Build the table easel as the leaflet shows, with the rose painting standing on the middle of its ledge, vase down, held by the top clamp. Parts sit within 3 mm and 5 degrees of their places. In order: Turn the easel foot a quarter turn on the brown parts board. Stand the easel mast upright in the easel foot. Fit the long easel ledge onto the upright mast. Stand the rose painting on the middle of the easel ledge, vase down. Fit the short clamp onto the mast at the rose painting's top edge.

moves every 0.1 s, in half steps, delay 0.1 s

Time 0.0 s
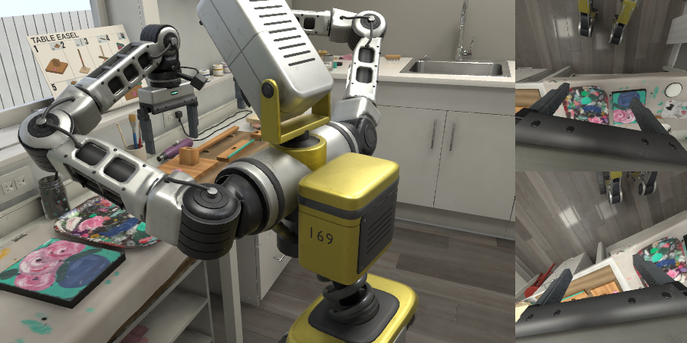C524 R497574536500600500437500423110e568529526 L453578468500600500437500422110e415555415

hold
R500496500 L500496500
R500484500e500484500 L500484500e500484500
R500468500e500466500 L500468500e500468500
R500456500e500458500 L500456500e500458500
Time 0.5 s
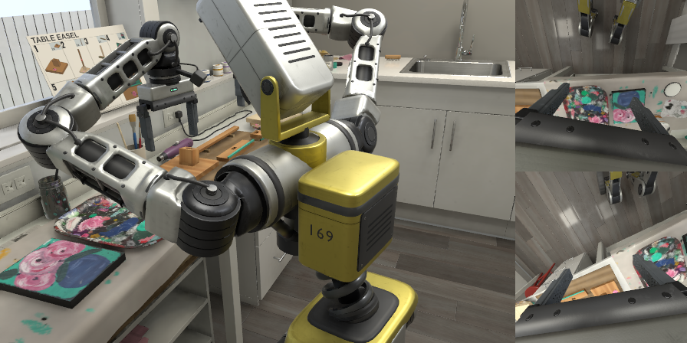C524 R497571536500600500437500423110e568528526 L453575468500600500437500422110e416554416

R500450500e499456498 L500450500e503454500
R500450500e499456498 L500450500e503454500
R500458500e500458500 L500458500e500458500
R500460500e500458500 L500460500e500460500
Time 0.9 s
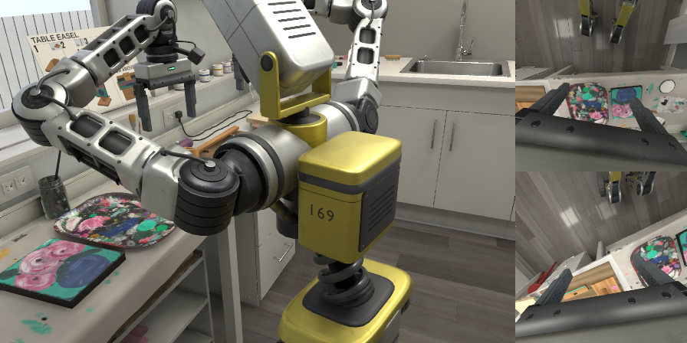C524 R497559536500600500437500423110e568516526 L453563468500600500437500422110e416542416

R500460500e500460500 L500460500e500460500
R500462500e500460500 L500462500e500460500
R500460500e500460500 L500460500e500460500
R500464500e501462502 L500464500e499462498
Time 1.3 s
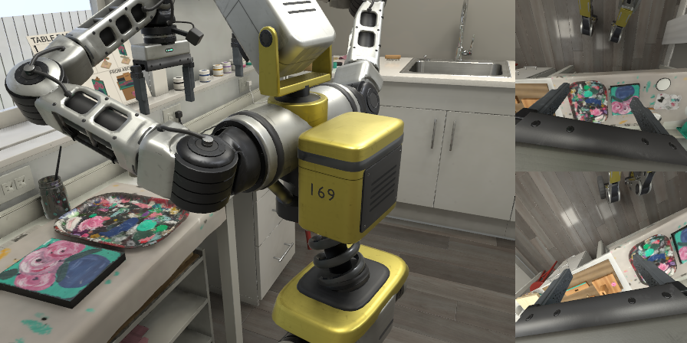C524 R497551536500600500437500423110e568509526 L453556468500600500437500422110e416535416

R500476500e503466503 L500476500e496470498
hold
hold
hold
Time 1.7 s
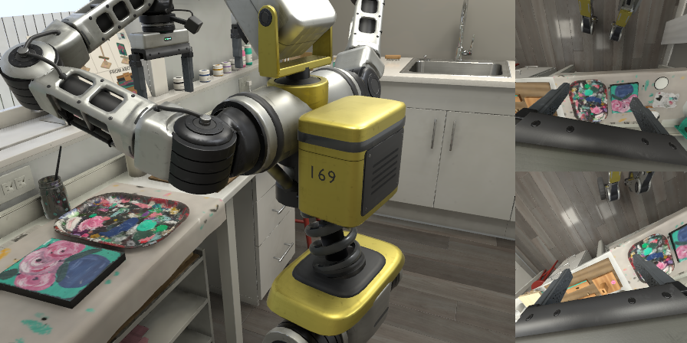C524 R497548536500600500437500423110e568503526 L453552468500600500437500422110e415529415

hold
hold
R500498500 B500500499
B500500495
B500500486
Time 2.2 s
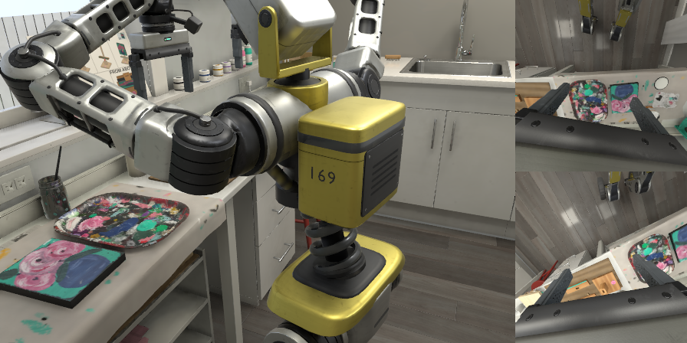C524 R498547536500600500436500423110e568503526 L453551468500600500437500422110e415529416

B500500476
B500500467
L501500502 B500500459
R503500500 B500500451
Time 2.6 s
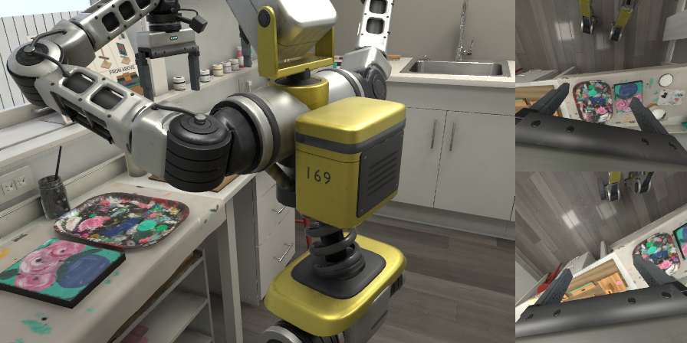C524 R505547538500600500432500427110e575503523 L456551473500600500432500427110e415529423

B500500444
B500500438
L501498502 B500500433
B500500428
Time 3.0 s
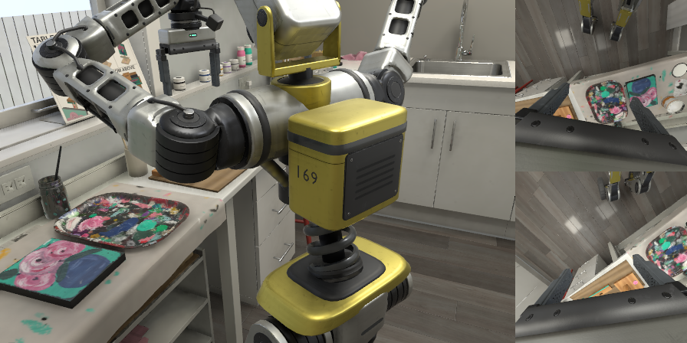C524 R525547539500600500420500440110e591503513 L465551484500600500421500439110e417529442

B500500424
B500500422
B500500421
B500500420
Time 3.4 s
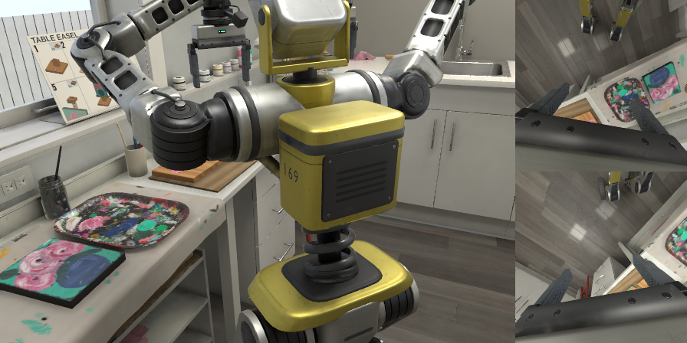C524 R555547535499600500407500462110e615503490 L483551498500600500407500462110e427529472

B500500421
B500500424
B500500427
B500500431
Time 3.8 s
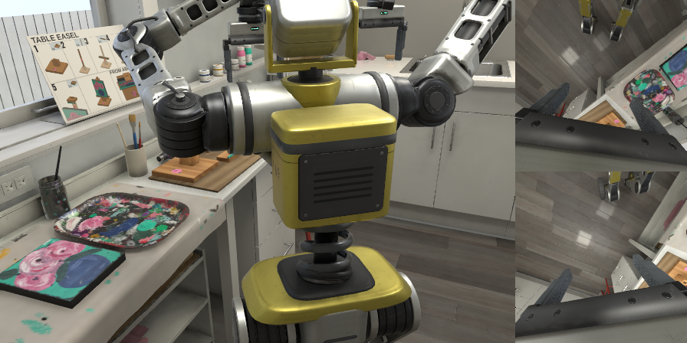C524 R581547525499600500401499486110e628503467 L503551505500600500401500485110e442529494

B500500436
B500500443
B500500450
B500500457
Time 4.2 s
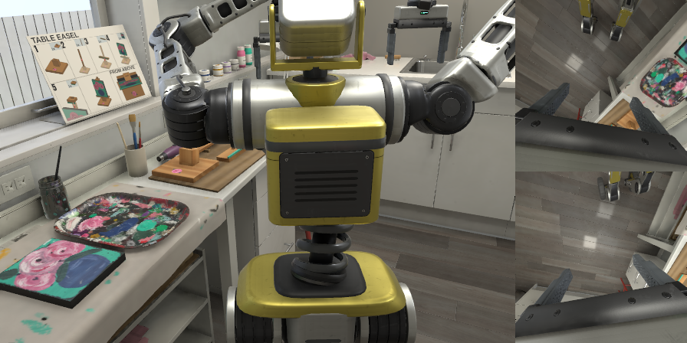C524 R598547514499600500400499503110e633503452 L517551508500600500400500502110e453529505

L499500498 B500500465
R498500501 B500500474
B500500483
R497500503 L497500503 B500500492
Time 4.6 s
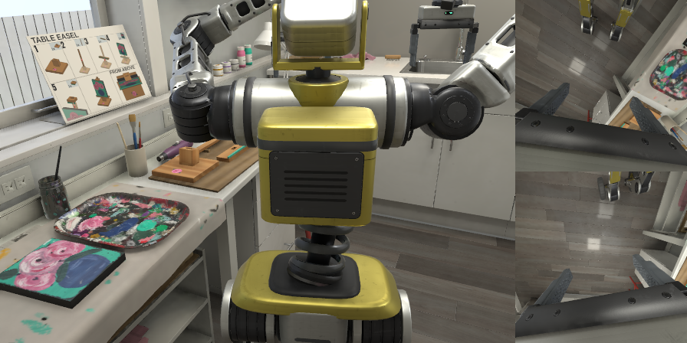C524 R608547505500600500401500515110e636503439 L527551508500600500401500514110e463529513

R498500501 B503500499
B510500501
B519500500
B527500500
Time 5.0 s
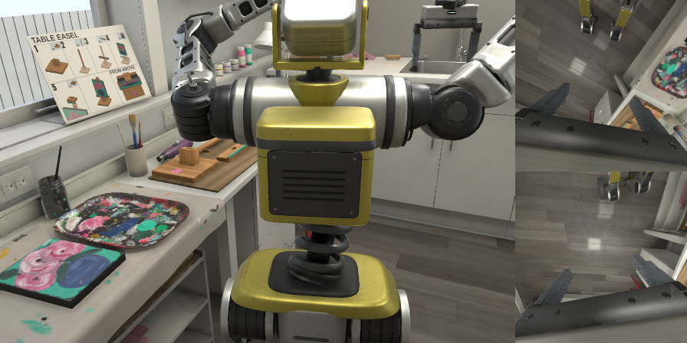C524 R609547507500600501401500515110e636503443 L528551511500600500401500515110e464529518

L501502502 B535500500
B542500500
B549500500
B554500500
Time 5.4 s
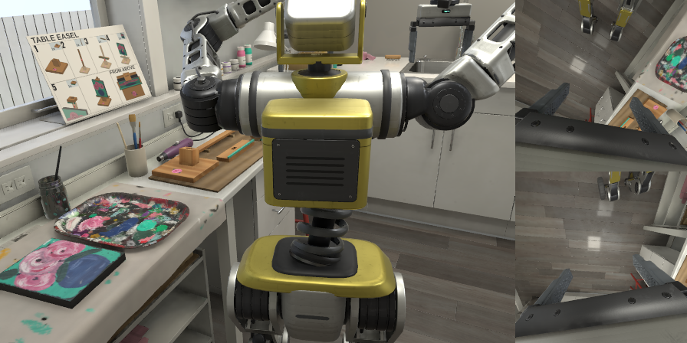C524 R611547520500600500401500515110e638503455 L530551524500600500401500515110e466529530

B559500500
B563500500
B566500501
B568500501
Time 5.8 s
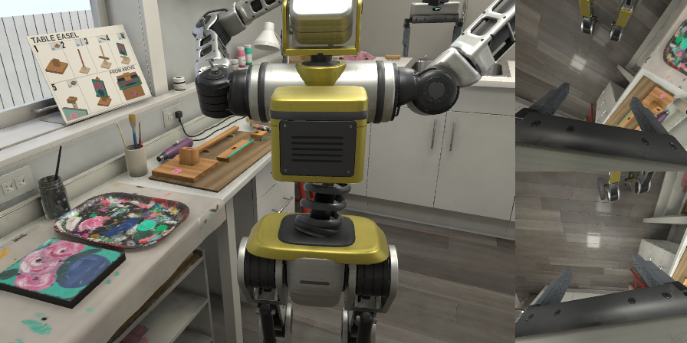C524 R615547546500600500401500515110e642503480 L534551550500600500401500515110e469529556

B569500500
B569500500
B568500500
B566500501
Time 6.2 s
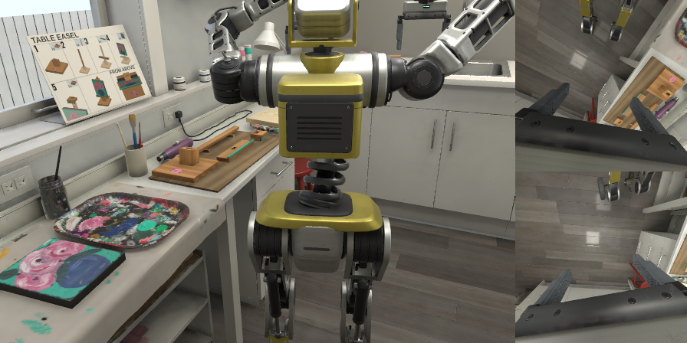C524 R620547581500600500401500515110e648503518 L539551584500600500401500515110e475529593

B562500501
B558500500
B553500500
B548500500
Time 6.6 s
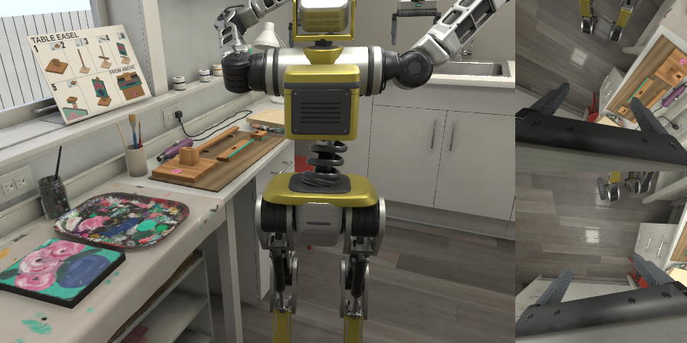C524 R624547608500600500401500515110e652503544 L543551611500600500401500514110e479529619

B542500500
B534500500
B526500500
B518500500
